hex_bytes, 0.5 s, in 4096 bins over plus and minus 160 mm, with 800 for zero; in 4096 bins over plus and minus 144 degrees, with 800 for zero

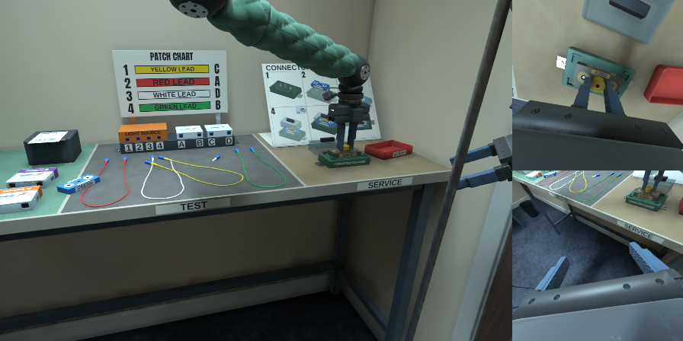R 409 244 630, -74 51 43, 46 -8 88, 110. L 265 285 948, 0 100 0, 93 0 37, 25. Base. Camera 341, 0 36 93, 100 -1 0

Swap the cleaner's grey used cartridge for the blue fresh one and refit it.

7FE8027FD8008008000008007FF7FF7FF8014ACFF5800800800
